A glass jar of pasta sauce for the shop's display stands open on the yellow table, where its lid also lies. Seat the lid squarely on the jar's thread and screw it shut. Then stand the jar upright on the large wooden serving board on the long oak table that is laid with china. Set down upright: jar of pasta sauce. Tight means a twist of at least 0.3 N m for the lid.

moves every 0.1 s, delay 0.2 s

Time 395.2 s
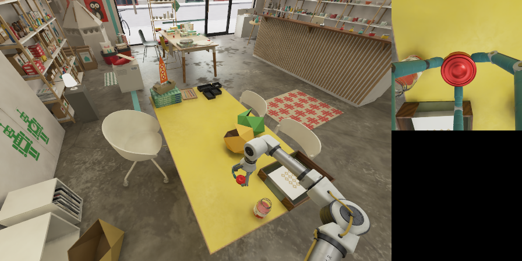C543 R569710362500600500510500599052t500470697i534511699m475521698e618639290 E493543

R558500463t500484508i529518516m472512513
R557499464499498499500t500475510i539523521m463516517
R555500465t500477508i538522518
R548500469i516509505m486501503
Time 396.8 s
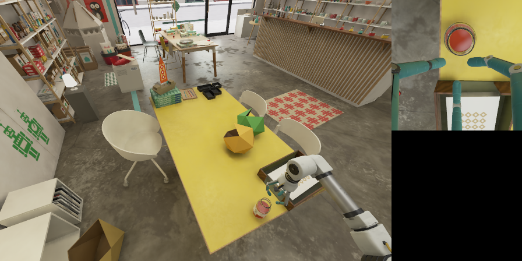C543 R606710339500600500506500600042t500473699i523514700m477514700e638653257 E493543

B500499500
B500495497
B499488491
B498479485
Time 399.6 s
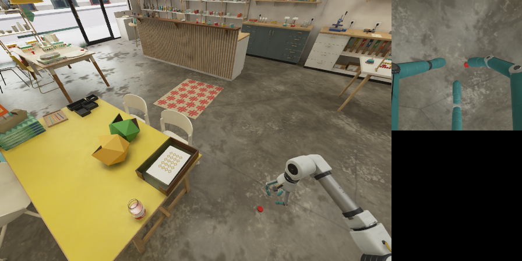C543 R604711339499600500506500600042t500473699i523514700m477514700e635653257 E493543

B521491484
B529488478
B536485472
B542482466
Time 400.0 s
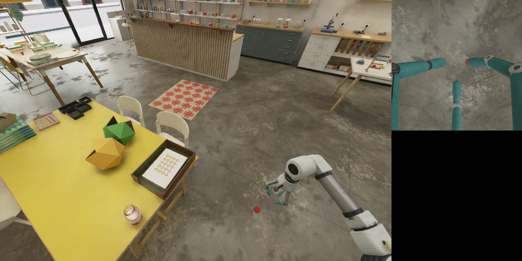C543 R607710339500600500506500600042t500473699i523514700m477514700e639653257 E493543

B548480462
B553478458
B556476455
B559475453
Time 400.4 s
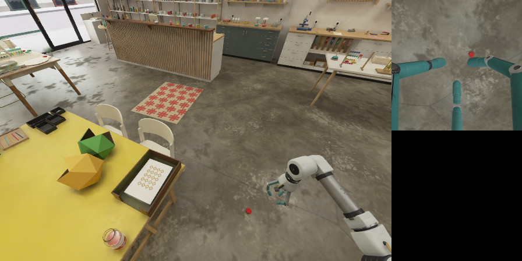C543 R607711339500600500506500600042t500473699i523514700m477514700e638653256 E493543

B562474451
B563473449
B563472449
B563472450
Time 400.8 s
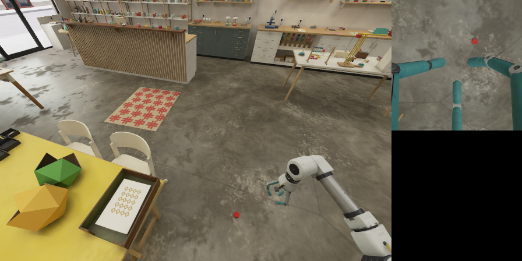C543 R607710339500600500506500600042t500473699i523514700m477514700e637653255 E493543

B561473451
B558475453
B555476456
B551478459
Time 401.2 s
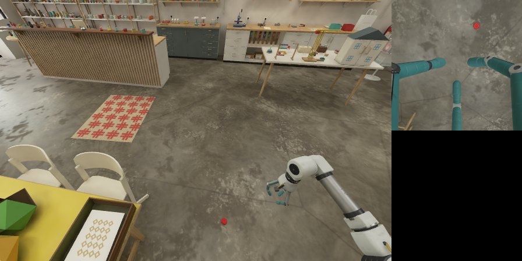C543 R607711339500600500506500600042t500473699i523514700m477514700e637653255 E493543

B546481463
B540484468
B533486474
B526489479
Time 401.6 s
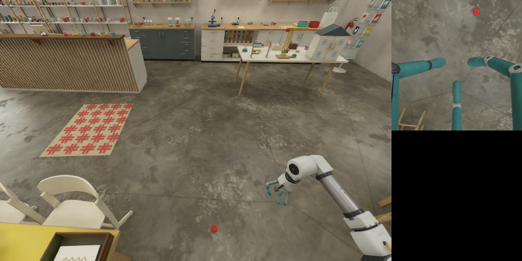C543 R606711339500600500506500600042t500473699i523514700m477514700e636653255 E493543

B519493485
B511496491
hold
hold
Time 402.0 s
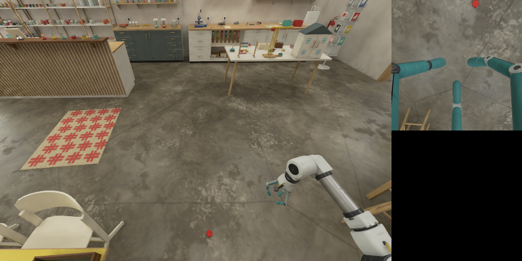C543 R605711339500600500506500600042t500473699i523514700m477514700e637653256 E493543

hold
hold
hold
hold
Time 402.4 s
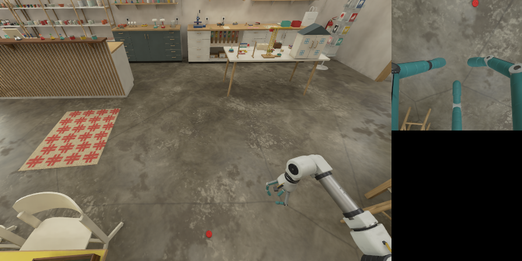C543 R606710339500600500506500600042t500473699i523514700m477514700e638653257 E493543

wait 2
R499499499
R499502499e500506501
R499507499e500513502
R499514499e501522502
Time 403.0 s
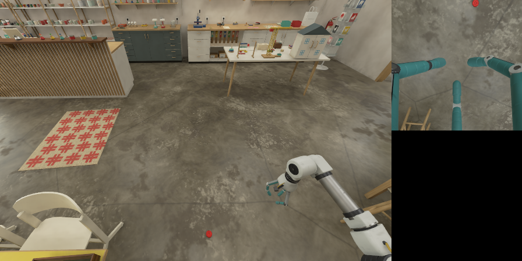C543 R606710339500600500506500600042t500473699i523514700m477514700e638653257 E493543

R499519500
R499524499499500500500e501528502
R499528499e501533503
R500531498e501538503
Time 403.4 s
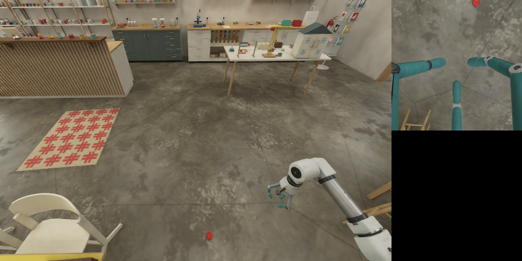C543 R607710334500600500506500600042t500473699i523514700m477514700e639654252 E493543

R500529500e501536502
R499527500e501534502
R499528499e501533502
R499528499e501532502
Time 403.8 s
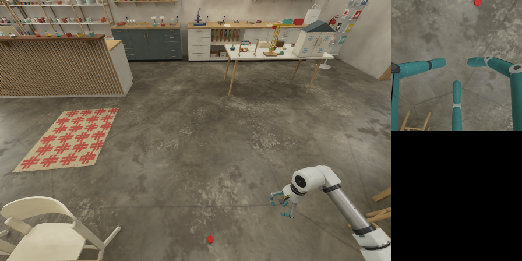C543 R608712324500600499506501600042t500473699i523514700m477514700e640656243 E493543

R499527499e501531502
R499526499e501530502
R499526499499500500500e501529502
R499525499e501527502
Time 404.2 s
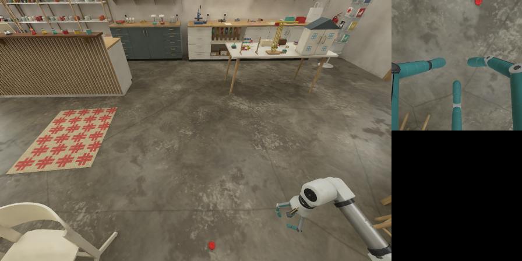C543 R610711310500600499506501600042t500473699i523514700m477514700e642656230 E493543

R499524499e501524501
R499521499e501521500
R499518499e501519500
R499517499e500517500
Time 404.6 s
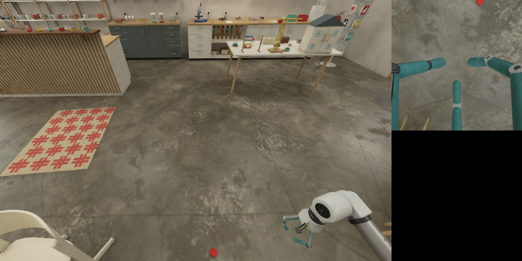C543 R611709296500600498506502600042t500473699i523514700m477514700e644654216 E493543

R499515499e500515500
R499514499e500513500
R499510498e499511499
R499510499e499509499
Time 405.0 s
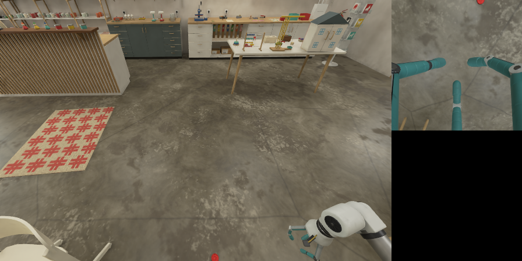C543 R612708286500600498506502600042t500473699i523514700m477514700e645652206 E493543

R499509499e499507499
R499507499e499506499
R499508499e499507499
R499511499e499509499
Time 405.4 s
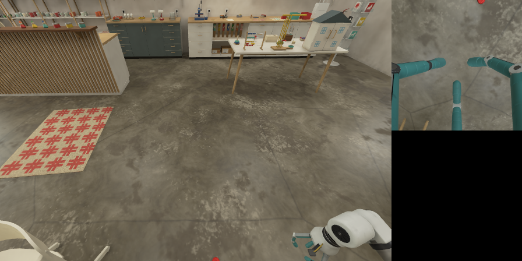C543 R613707280500600498506502600042t500473699i523514700m477514700e646651200 E493543

R499519499e499513498
R499523499e499515497
R500523499501500500500e498513496
R500521499e498510495
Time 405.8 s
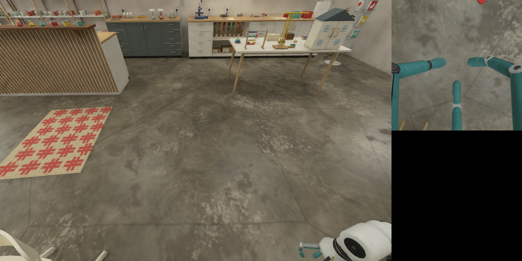C543 R614703269500600498506502600042t500473699i523514700m477514700e647644189 E493543

R499519498e497506495
R499516498501500500500e496504496
R499512498e495502496
R499507499501500500500e495496497
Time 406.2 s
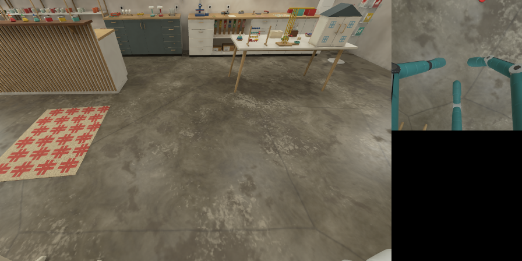C543 R616697254500600499506501600042t500473699i523514700m477514700e648634172 E493543

R499502499e497494497
hold
hold
hold
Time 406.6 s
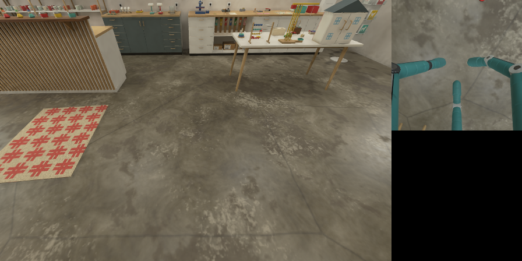C543 R617691243500600500506500600042t500473699i523514700m477514700e648623158 E493543

hold
R499499499
Rt500499500i501501500m499501500
R495507500t500497500i503502500m497501500
R489518500t500499500i501501500m499501500
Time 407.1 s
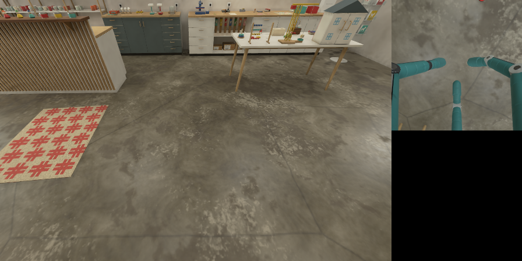C543 R617691243500600500506500600042t500473699i523514700m477514700e648623159 E493543

R481535502t500495500i504502500m496502500
R474549503t500499500i501500500m499501500
R468559503t500494500i506503500m494503500
R465564503t500499500i501501500m499501500
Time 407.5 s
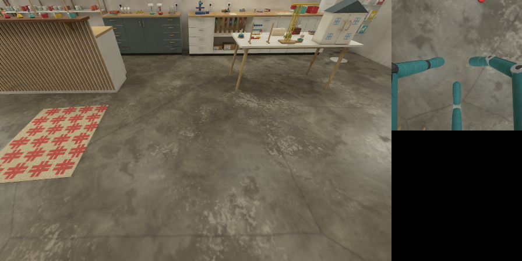C543 R613699244500600500506500600049t500469699i526516700m474515700e648624161 E493543

R464566503t500494500i506503500m494503500
R464566504t500499500i501501500m499501500
R464566504t500494500i506503500m494503500
R464567504501501500500t500499500i501501500m499500500
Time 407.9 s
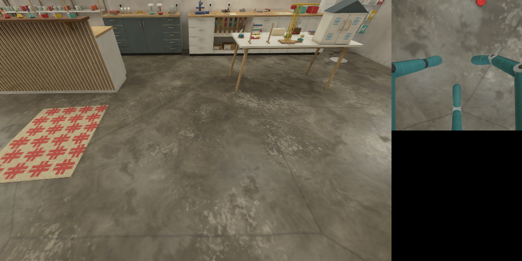C543 R602721246500600499506501600058t500464699i531518700m469518700e649631170 E493543

R464567503t500494500i506503500m494503500
R464567503t500499500i501501500m499501500
R464566504t500493500i506503500m494503500e487550533
R464566504t500499500i501501500m499501500e483550533
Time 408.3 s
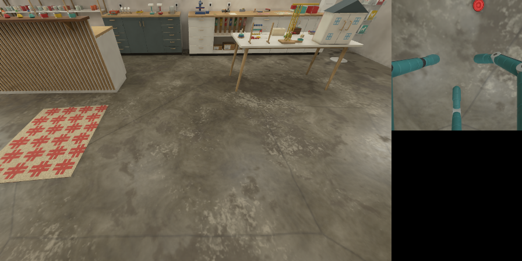C543 R589745247500600499507501600068t500460699i535520700m465520700e648645183 E493543

R464566504t500494500i505503500m495503500
R464567504t500499500i501501500m499501500
R464567504t500493500i506503500m494503500
R464567503t500499500i501500500m499501500
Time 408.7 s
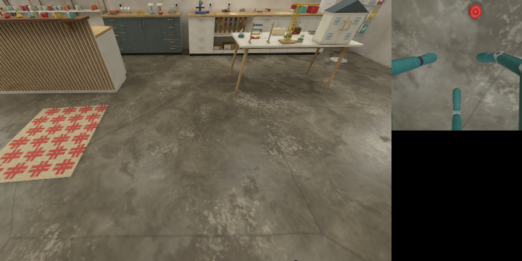C543 R577769249500600499507501600077t500455699i539522700m461522700e643662194 E493543

R465566503t500494500i505503500m495503500
R465566504t500492500i507504500m493504500
R465567504
R464567504501501500500i505503500
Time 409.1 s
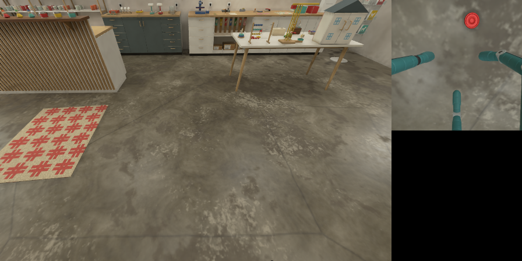C543 R565793250500600499507501600086t500450699i543524700m457525700e633681203 E493543

R464566504
R465566503
R465565504
R466564504
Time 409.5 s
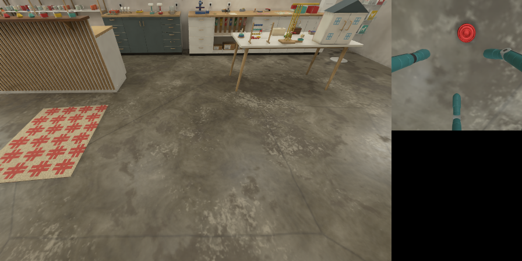C543 R553817252500600499508501600099t500444699i549528700m452528700e619697208 E493543

R470556503
R476544502
R485527501
R493513500
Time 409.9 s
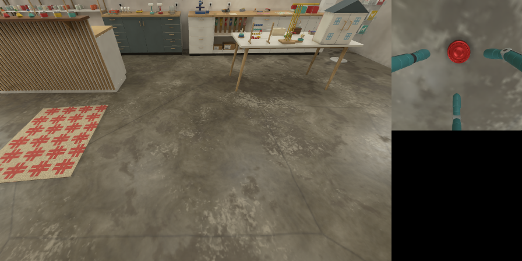C543 R542838253500600499508501600099t500444699i549528700m452528700e602711211 E493543

R497504500
hold
hold
hold
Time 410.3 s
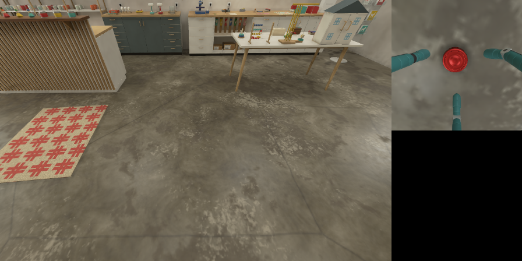C543 R539844254500600500508500600099t500444699i549528700m452528700e596715212 E493543

hold
hold
R501498500
R501498501
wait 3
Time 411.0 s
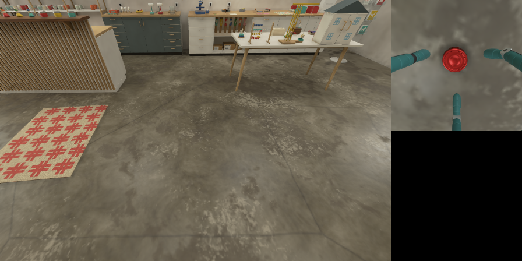C543 R540844254500600500508500600099t500444699i549528700m452528700e596715212 E493543

R501507500t500503500i497499500m502499500
R502517499t500507500i492495500m508495500
R504528499t500502500i498499500m501499500
R504532499t500505500i496498500m504498500
R504530499t500505500i496498500m504498500
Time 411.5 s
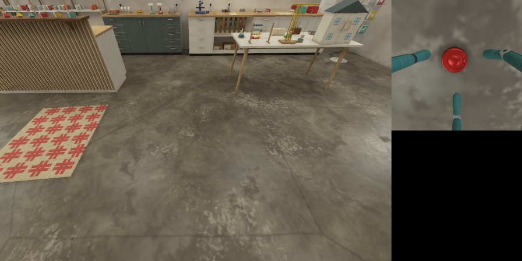C543 R540846254500600500508500600093t500447699i546527700m454526700e594716212 E493543

R503525499t500505500i496497500m504498500
R502519500t500505500i496497500m504498500
R501515500t500501500i498499500
R500509500t500512499i486492498m515491498
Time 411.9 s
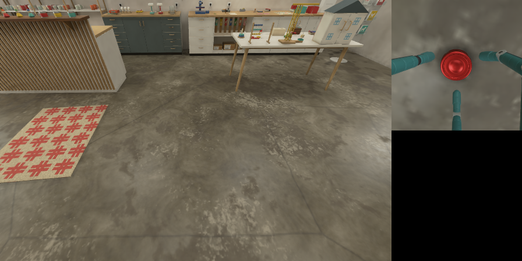C543 R541857254500600499508501600081t500453699i541524700m459523700e587720211 E493543

Rt500502500i498499500m502499500
Rt500508499i491495498m509495498
Rt500501501i499500501m501499501
Rt500508500i493496500m508495500
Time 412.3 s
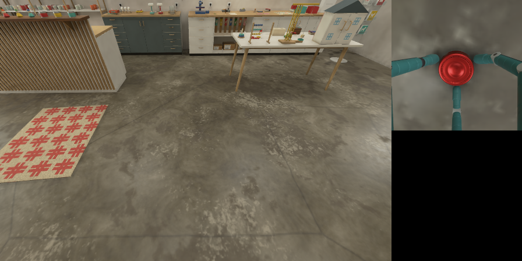C543 R542862254500600500508500600061t500461699i532518699m469518699e583721211 E493543

Rt500510501i497498501m503498501
Rt500499500i500500501m500501500
Rt500513497i482489495m518489495
Rt500527491i463478486m537477486
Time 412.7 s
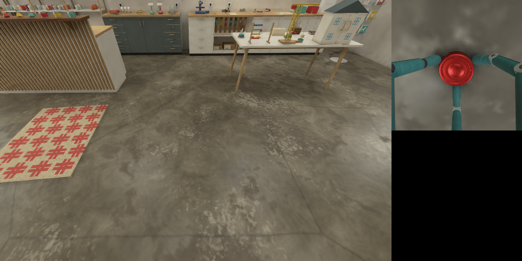C543 R542862254500600500508500600057t500465700i530518699m471517700e583721211 E493543

Rt500540485i450471476m550471476
hold
Rt500537488i451470477
hold
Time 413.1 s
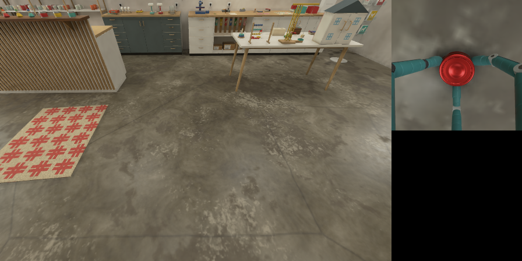C543 R542862254500600500508500600053t500467698i528518699m472516699e583721211 E493543

Rt500535489i451469476m550472476
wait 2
R500487499
R499475499
R498458501
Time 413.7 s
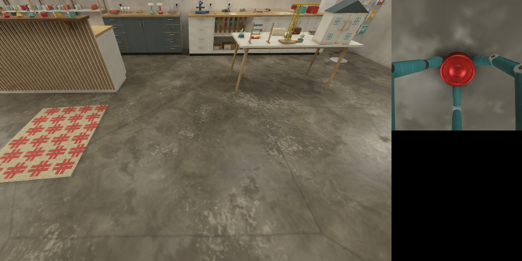C543 R542862254500600500508500600053t500468697i528518699m472517699e583721211 E493543

R496447502500498500500
R492439503500496500500
R488436504499495500500i452469477m551473476
R484435506499494500500
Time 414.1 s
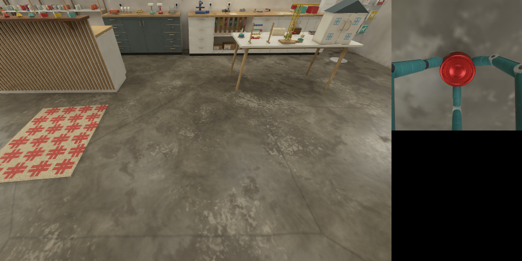C543 R541850254500600501507499600053t500468697i528518699m472517699e593716211 E493543

R482435508499493500500
R481435508500492500500
R481435508500492500500
R481435508499493500500e505483514
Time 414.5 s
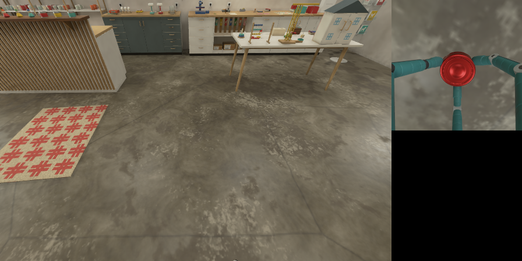C543 R536828257500600501500499600053t500468697i529518699m473517699e601708215 E493543

R481435508499493499500
R481435508499493499500
R481435508500492499500
R482435508500492500500
